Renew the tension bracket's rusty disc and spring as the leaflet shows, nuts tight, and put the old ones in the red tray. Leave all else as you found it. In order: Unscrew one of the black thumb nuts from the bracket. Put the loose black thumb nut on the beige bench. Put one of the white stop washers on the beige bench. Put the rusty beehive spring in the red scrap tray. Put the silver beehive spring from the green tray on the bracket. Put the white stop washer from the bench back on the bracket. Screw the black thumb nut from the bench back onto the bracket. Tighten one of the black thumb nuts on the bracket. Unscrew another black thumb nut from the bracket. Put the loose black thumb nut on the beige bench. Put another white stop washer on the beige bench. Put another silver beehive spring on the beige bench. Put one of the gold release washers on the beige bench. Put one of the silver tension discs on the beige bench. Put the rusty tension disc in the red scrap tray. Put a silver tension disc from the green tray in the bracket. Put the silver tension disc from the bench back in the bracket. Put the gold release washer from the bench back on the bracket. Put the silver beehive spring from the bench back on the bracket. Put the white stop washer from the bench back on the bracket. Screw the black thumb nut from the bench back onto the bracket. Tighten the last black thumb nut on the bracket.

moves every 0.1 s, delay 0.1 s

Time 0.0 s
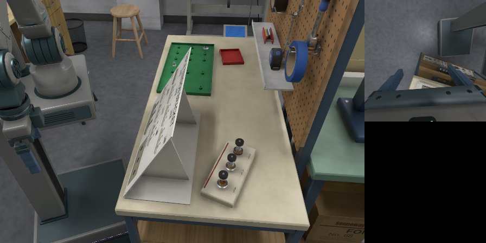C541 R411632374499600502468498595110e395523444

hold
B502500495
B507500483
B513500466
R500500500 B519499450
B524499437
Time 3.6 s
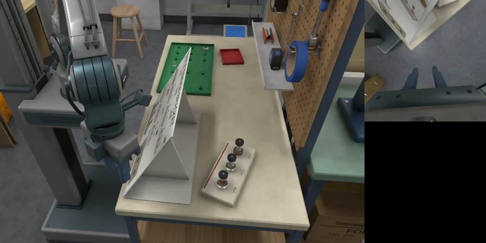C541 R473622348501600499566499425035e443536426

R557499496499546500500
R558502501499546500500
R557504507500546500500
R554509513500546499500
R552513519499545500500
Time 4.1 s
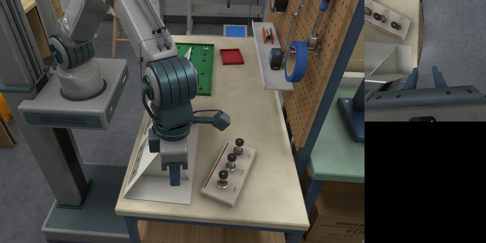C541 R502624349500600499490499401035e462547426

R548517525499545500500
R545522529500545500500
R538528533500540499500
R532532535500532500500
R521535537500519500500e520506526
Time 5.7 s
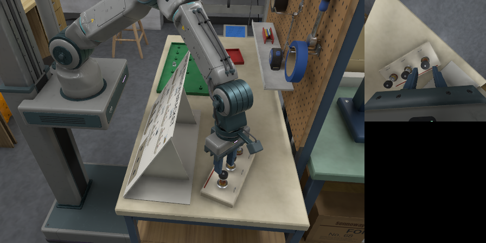C541 R528655379499600499422498438035e485559446

R500517499500498500500
R500520499500498500500
R500516500500498500500
R500511500
hold
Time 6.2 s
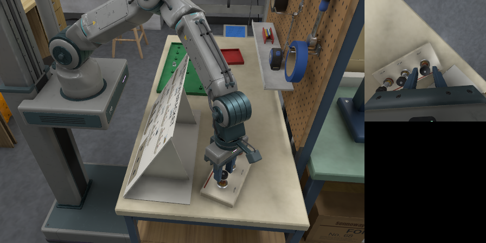C541 R528663379499600499424498435035e487562445

hold
hold
R500500500500500500474
hold
R500500500
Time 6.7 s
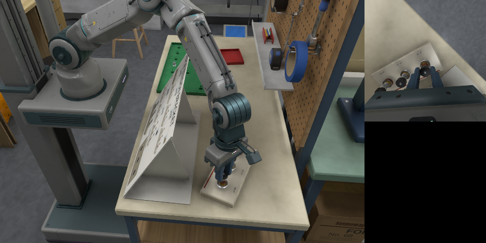C541 R528664379499600499424498435024e487563445

hold
R500500500500496500500
R500500500500479500500
R500500500500460500500
R500500500500448500500
R500500500500443500500
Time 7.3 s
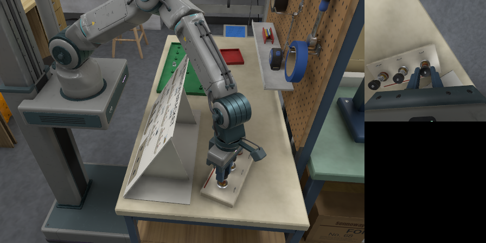C541 R528664379499600499453498412024e485561442

R500500500500442500500
R500500500500442499500
R500500500500441499500
R500500500500441500500
R500500500500442500500
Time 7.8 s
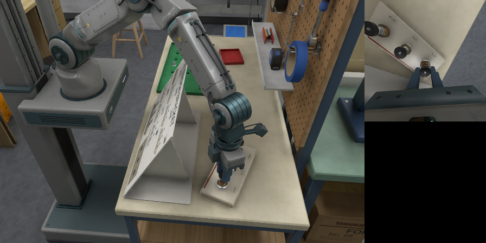C541 R528664379501600499553498415024e479557435

R500500500500442500500
R500500500500442500500
R500500500500441500500
R500500500501441500500
R500500500501442500500
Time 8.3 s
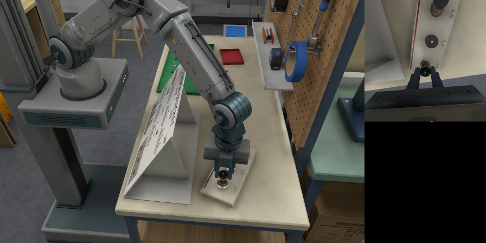C541 R529663379502600500600498492024e474556429

R500500500500442500500
R500500500500442500500e486501483
R500500500500442500500
R500500500500441500500
R500500500500441500500
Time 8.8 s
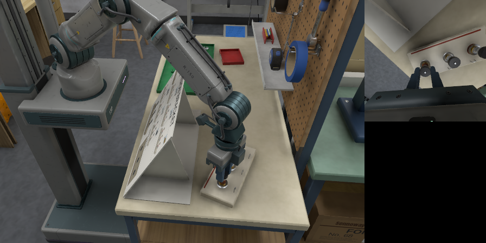C541 R529663380501600501557498582024e468556421

R500500500500442500500
R500500500500442500500
R500500500500442500500
R500500500500442500500
R500499500500441500500
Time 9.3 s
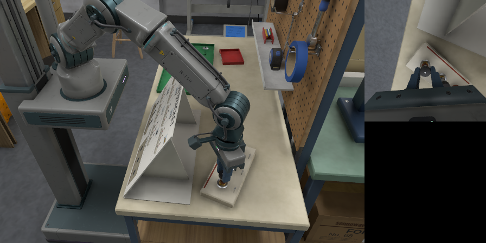C541 R528663380499600501448498586024e461558412

R500500500500441500500
R500500500500442500500
R500499500500442500500e488509483
R500499500500441500500
R500499500500441500500
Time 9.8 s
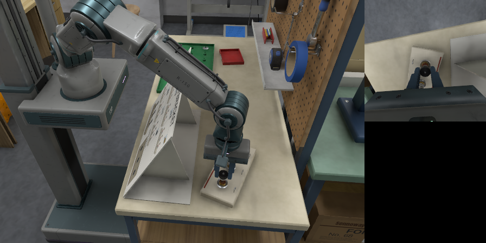C541 R528663380498600499400498498024e455562404

R500499500500442500500
R500499500500445500500
R500499500500451500500
R500499500500469500500
R501499500500487500500
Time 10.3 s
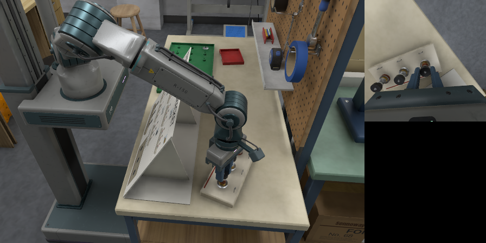C541 R528663379499600498438498421024e452566400

hold
hold
R500499500500501500514
R500499500500501500510
R500500500500503500500
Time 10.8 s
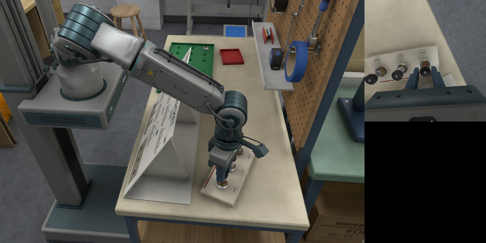C541 R528663379500600498448498415038e451567399

R500501500500515500500
R500501500500530500500
R500500500500545500500
R500500501500554500500e508492510
R500499500500558500500
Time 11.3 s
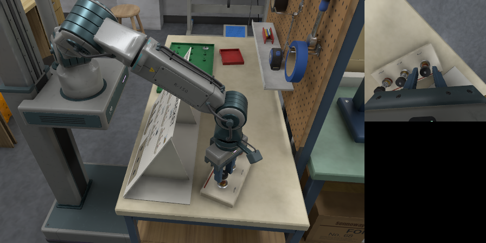C541 R528663379499600499414498449034e454563403

R499500500500558500500
R500500500500558500500
R500500501500558500500
R500500500500559500500
R500499500500559500500
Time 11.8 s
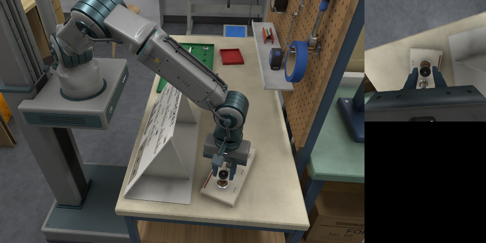C541 R528663380498600500408499539034e458560408

R500500500500558500500
R500500500500558500500
R500500500501558500500
R500500500500558500500
R500499500500558500500e510498513
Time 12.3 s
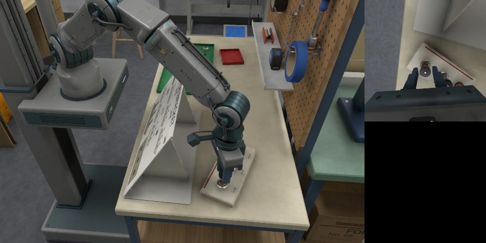C541 R528663380500600502498498600034e465556418

R500499501500559500500
R500499500500559500500
R500500500500558500500
R500500500500558500500
R499500500500558500500
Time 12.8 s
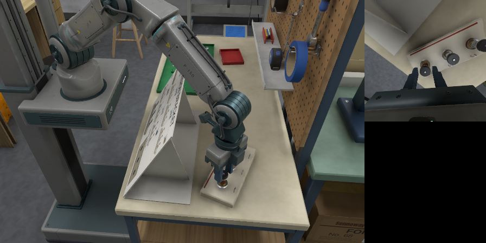C541 R529663379501600501580498560034e470556424

R500500500500558500500
R500501500500558500500
R500501500500559500500
R500500500500559500500e510502512
R500499500500558500500
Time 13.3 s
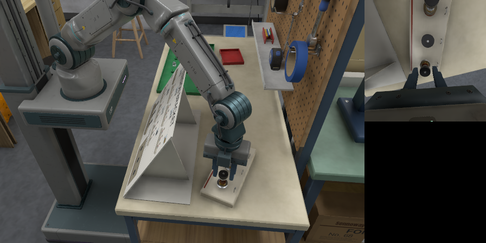C541 R529663379502600500592498461034e476557432

R500500500500558500500
R500500501500558500500
R500500501500558500500
R500500500500558500500
R500500500500557500500
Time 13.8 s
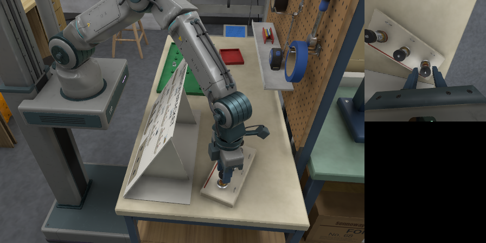C541 R528663379501600498512498401034e482559438

R500500500500551500500
R500500500500541500500
R500500499500524500500
hold
hold
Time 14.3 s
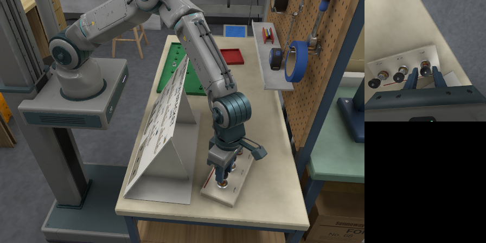C541 R528663379499600499438499421034e486562444

hold
R500500500500500500475
hold
hold
hold
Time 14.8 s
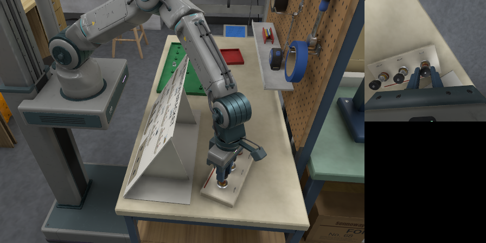C541 R528663379499600499437499422024e486562444

R500500501500491500500
R500500501500477500500
R499500500500462500500
R499500500500450500500
R499500500500444500500
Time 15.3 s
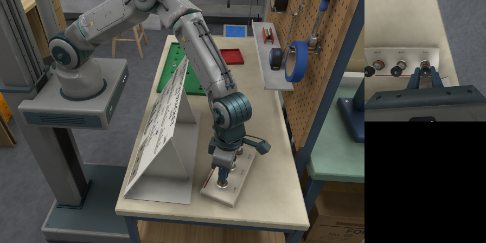C541 R528663379500600499471499404024e485561442

R499500500500442500500
R499500500500442500500
R499500500499442500500
R499500500500441500500e486494483
R500500499500441500500
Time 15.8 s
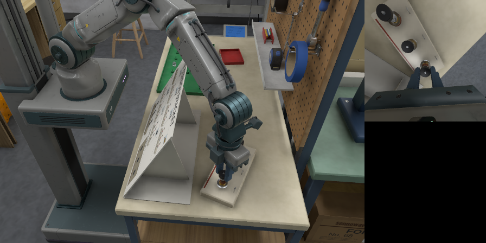C541 R529663379501600499575499434024e478557433

R500500499500442500500
R500500499500442500500
R500500499500442500500
R500500499500441500500
R500500499500441500500
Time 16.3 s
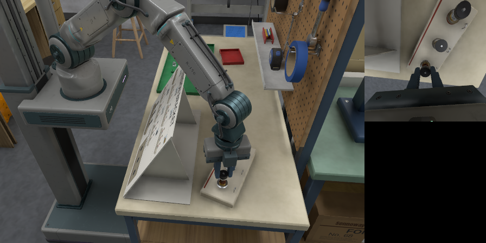C541 R529663380502600500598498522024e473556427

R501500499500442500500
R501500499500442500500
R501500499500442500500
R501500499500441500500
R501500499500441500500
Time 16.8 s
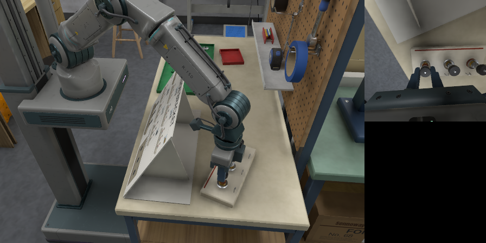C541 R528663380500600501530499595024e467556420

R501500500501442500500
R501500500501442500500e487507482
R501500500500442500500
R501500500500441500500
R501500501500441500500
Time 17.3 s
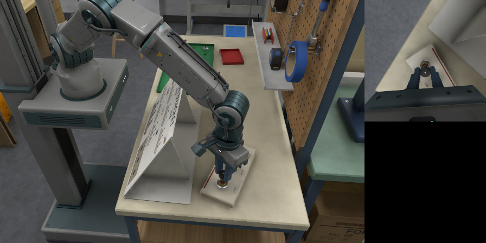C541 R528663380499600501433499574024e461558412

R501500501501442500500
R501500501501442501500
R500500501500441501500
R500500501500441500500
R500500501500442500500e489511485
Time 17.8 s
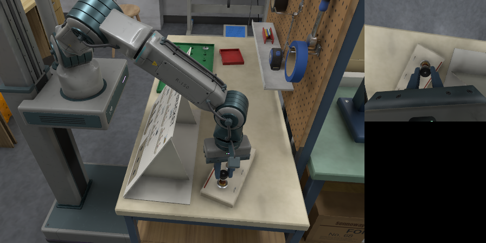C541 R528663379499600499405498468024e454563404

R500500501500446500500
R500500501500454501500
R499500501500468501500
R499500501500484500500
hold
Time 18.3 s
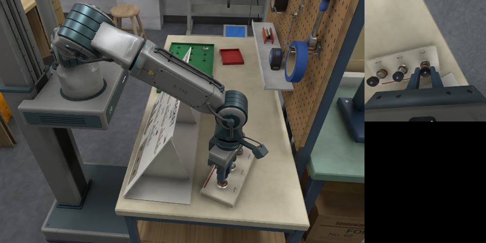C541 R528663379500600498446498416024e451566399

hold
R499500501500501500515
R499500501500501501510
R500499500
hold
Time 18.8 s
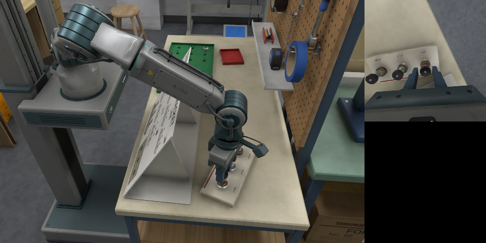C541 R528663379499600498447498415034e451567399

R500500500500503500500
R499500500500515500500
R500500500500530500500
R500500500500544500500
R500500500500553500500
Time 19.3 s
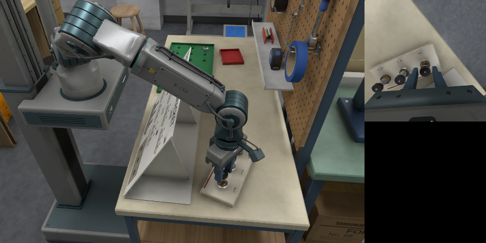C541 R528663379499600499425498434034e452565400

R500500500500558500500
R500500500500559500500e509492512
R500500500500559500500
R500500500500558500500
R500499501500558501500
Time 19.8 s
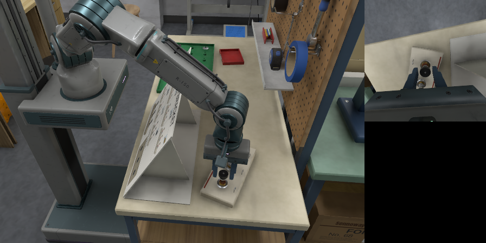C541 R528663380499600501408498540034e458560408

R500499500500558501500
R500500500500558500500
R500500500499558500500
R500500500500559500500e510496513
R500500500500559500500
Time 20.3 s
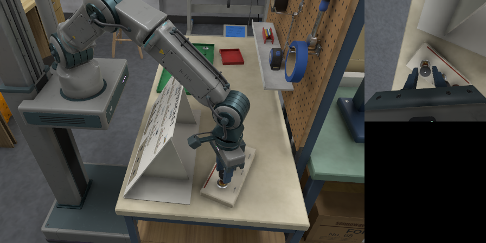C541 R528663380499600501478498597034e463557415

R500500500500558500500
R500499501500558500500
R500499500500558500500
R499500499500558500500
R500500500500558500500
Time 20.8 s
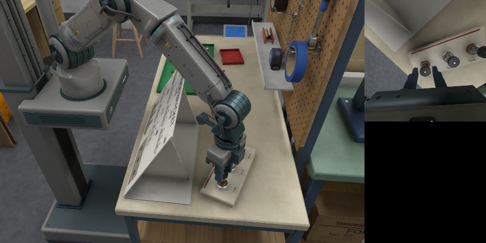C541 R529663379501600501573498568034e468556422

R500500501500559500500
R500500500500559500500
R500501500500558500500e510502511
R500500500500558500500
R500500500500558500500
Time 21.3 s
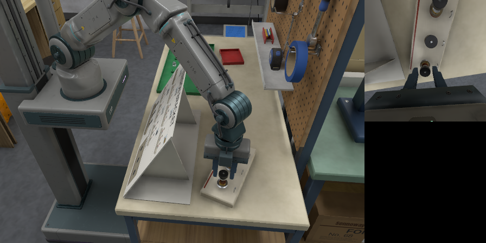C541 R529663379502600500596498471034e474556430

R500500500500558500500
R500500500500558500500
R499500500500559500500
R500500500500559500500
R500500500500558500500
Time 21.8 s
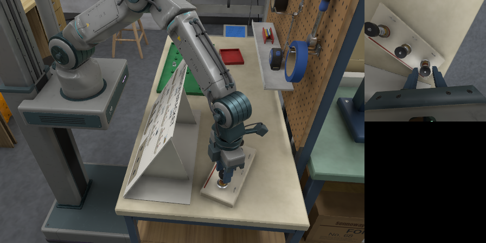C541 R528663379500600498512498401034e482559438

R500500500500556500500
R500500500500550500500
R500500500500540500500
R500500500500524500500
hold
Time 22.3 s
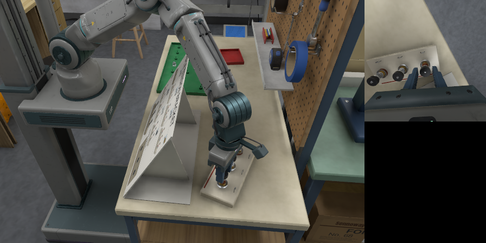C541 R528663379499600499440499420034e486561443

R500500500
hold
R500500500500500500475
hold
R500500500
hold
